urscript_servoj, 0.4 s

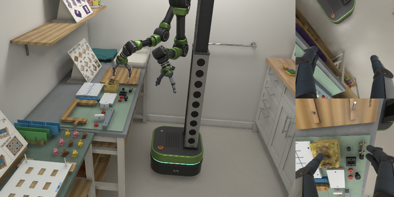R joints -53 26 65 -34 -66 -122, 483 219 126, 2 1 -100, -100 -4 -2, 106, tips 0 -63 146, 12 61 147, -12 61 147. L joints 65 -18 125 -38 -98 -113, 137 488 167, 0 -6 -100, -78 62 -4, 126, tips 0 75 145, 12 -74 147, -12 -74 147. Torso joints 816. Base. Camera 137 2181 949, 6 -89 -46, -100 -9 3
servoj([-0.9266, 0.4598, 1.1325, -0.5867, -1.1544, -2.1340]) # right
rq_move(40) # right
set_thumb([0.000, -0.063, 0.146]) # right
set_index([0.012, 0.061, 0.147]) # right
set_middle([-0.012, 0.061, 0.147]) # right
servoj([1.1293, -0.3067, 2.1762, -0.6585, -1.7036, -1.9649]) # left
rq_move(0) # left
set_thumb([0.000, 0.075, 0.145]) # left
set_index([0.012, -0.074, 0.147]) # left
set_middle([-0.012, -0.074, 0.147]) # left
set_torso([0.816])
set_base([0.000, 0.000, 0.0000])

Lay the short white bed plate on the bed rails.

servoj([-0.9259, 0.4554, 1.1408, -0.5856, -1.1563, -2.1361]) # right
rq_move(38) # right
servoj([1.1293, -0.3105, 2.1809, -0.6583, -1.7033, -1.9648]) # left
set_base([0.012, 0.104, -0.0001])
